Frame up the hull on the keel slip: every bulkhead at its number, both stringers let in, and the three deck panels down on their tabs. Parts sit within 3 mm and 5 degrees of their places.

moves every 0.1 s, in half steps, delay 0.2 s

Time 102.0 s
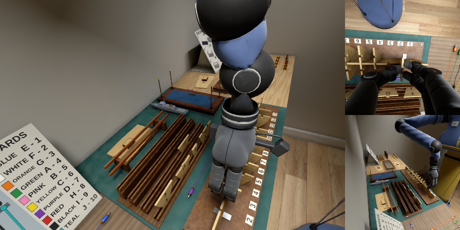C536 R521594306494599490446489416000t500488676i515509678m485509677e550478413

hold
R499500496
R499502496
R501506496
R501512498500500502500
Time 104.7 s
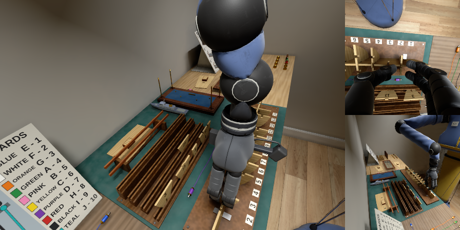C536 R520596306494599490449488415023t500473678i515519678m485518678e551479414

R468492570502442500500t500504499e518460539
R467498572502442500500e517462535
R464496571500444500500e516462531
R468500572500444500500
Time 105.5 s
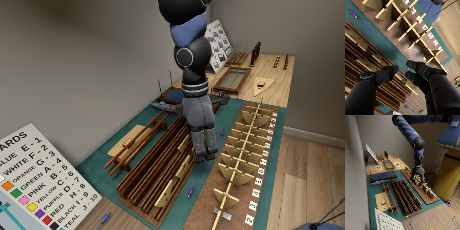C536 R507592334503599489524489404016t500480677i515519678m485518678e557463427

R468500570502444501500e496466499
R470506561502448501500
R476516551502452501500
R486528534502460501500
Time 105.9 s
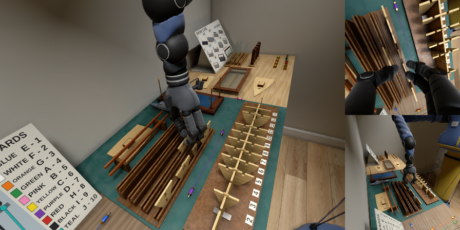C536 R500592350507599491561489422016t500480677i515519678m485518678e558456429

R494534516500468502500
R500534502500480500500
R502524500
R502512500502498501500
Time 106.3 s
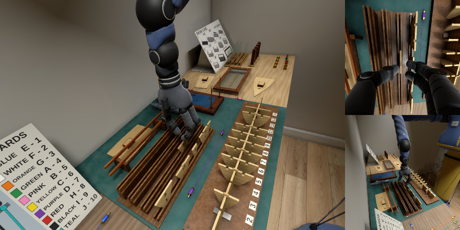C536 R496598358509599494582489444016t500480677i515519678m485518678e556455427

hold
hold
R501496498500500500500
hold
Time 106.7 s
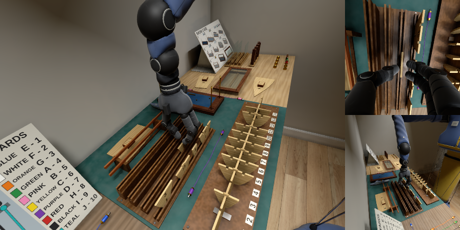C536 R496602358509599495584490447016t500480677i515519678m485518678e555457426

R501500498
R501508498
R503518497
R503524497
R503526497
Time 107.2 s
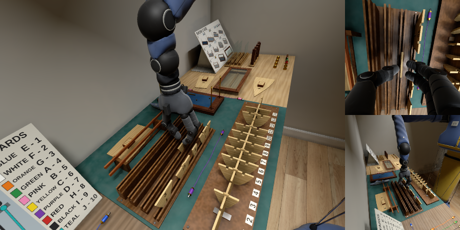C536 R496603358509599494584490447016t500480677i515519678m485518678e555459426

R501520498
R501514498
hold
hold
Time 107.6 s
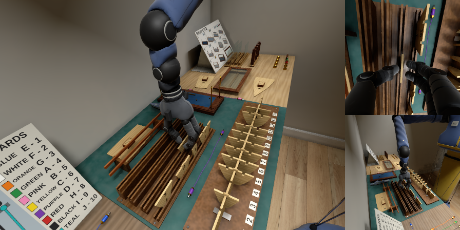C536 R497608358509599494584489447016t500480677i515519678m485518678e555462425

hold
R501498498t500505500i500495500m500496500
hold
Rt500505500i500495500m500496500
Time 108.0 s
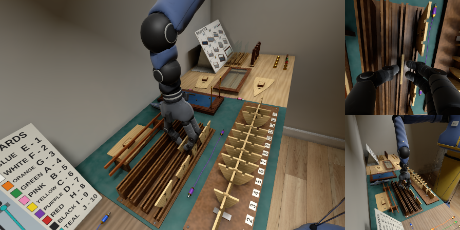C536 R497609358509599494584490447016t500480677i515519678m485518678e555462425

Rt500505500i500495500m500495500
Rt500505500i500495500
Rt500505500i500495500m500495500
Rt500501499i500499499m500499499
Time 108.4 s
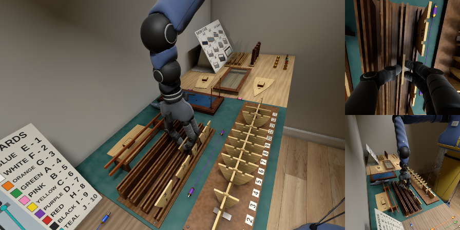C536 R497609358509599494584490447004t500486677i515513678m485513678e555462425

Rt500510495i500492496m500493497
Rt500520489i500485492m500485493
Rt500526485i500480490m500481490
R501486498t500525486m500481491
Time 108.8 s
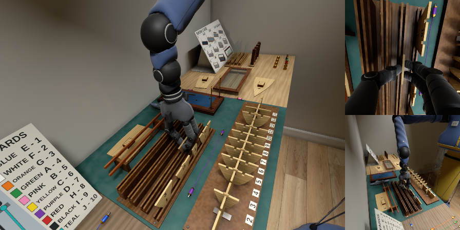C536 R497609358509599494584490447001t500488676i515511678m485511678e555462425

R501466498t500524487
R501442498500506500500
R502422500500516500500
R519418510500530500500
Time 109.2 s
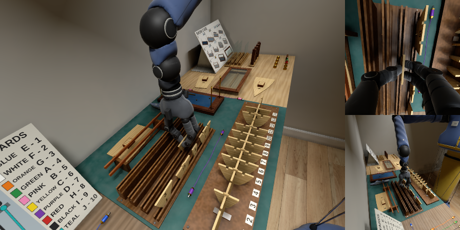C536 R497605358509599494584490447000t500489675i515511677m485511677e555461426

R547426523500542500500e550472562
R576448541500548498500e571482577
R598474552500552498500e587498585
R609494557500554498500e603510590
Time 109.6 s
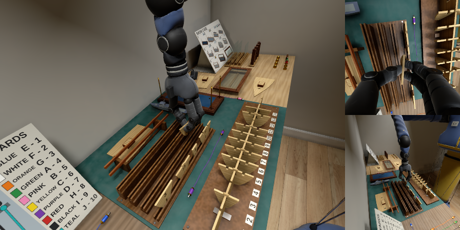C536 R506588363506600492565490425000t500489675i515511677m485511677e567452440

R616500560500552498500e613516589
R614498560500552498500e618510584
R615500558500552498500
R614498558500552498500
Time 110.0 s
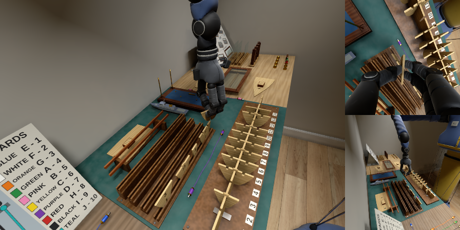C536 R526588375503599490536490407000t500489675i515511677m485511677e583453454

R615500558500552498500
R611500557500552500500e633504555
R608500553500550500500
R599498549500546498500
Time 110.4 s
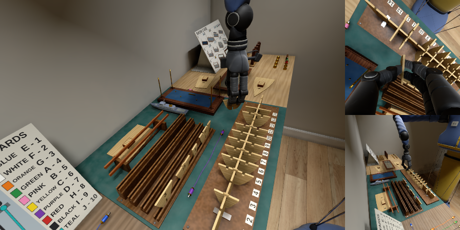C536 R553588390498599490494489401000t500489675i515511677m485511677e617456472

R592498545500542498500
R581498542500536500500
R571498536502532500500e599494518
R559500531501528498500
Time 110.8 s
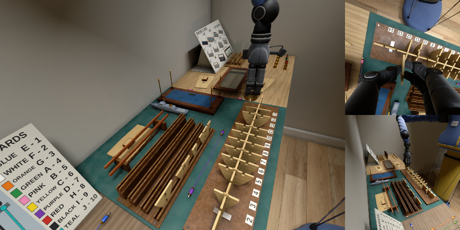C536 R570588399496599490466489407000t500489675i515511677m485511677e637456478

R549502523500522498500
R535508518500516500500
R523512511
R512512505
